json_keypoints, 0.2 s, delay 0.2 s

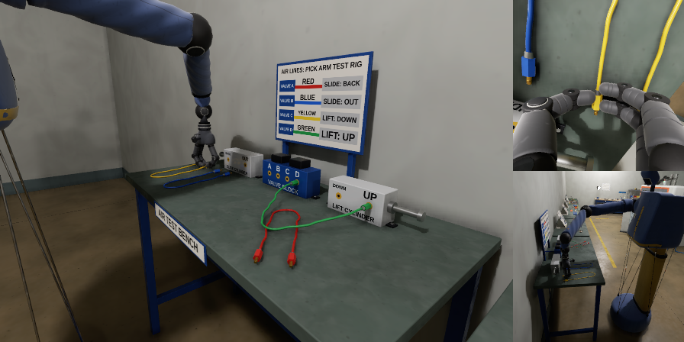R 837 182 8, 0 0 -100, -31 95 0, 5, tips 0 -16 160, 15 10 161, -15 13 161. Base. Camera 201 -1026 336, 60 76 -25, 79 -62 0
{"arm": {"points": [836.6, 181.9, 127.6, 840.5, 170.4, 7.6, 832.9, 194.0, 7.6], "thumb": [0.0, -16.1, 159.6], "index": [15.2, 10.0, 160.8], "middle": [-15.2, 12.5, 160.9]}, "base": [0.0, 0.0, 0.000]}

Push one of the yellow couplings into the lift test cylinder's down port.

{"arm": {"points": [836.8, 180.8, 137.7, 840.1, 171.6, 17.7, 834.0, 190.7, 17.7], "thumb": [0.0, 5.0, 145.6], "index": [15.2, -7.0, 149.9], "middle": [-15.2, -6.5, 149.9]}}
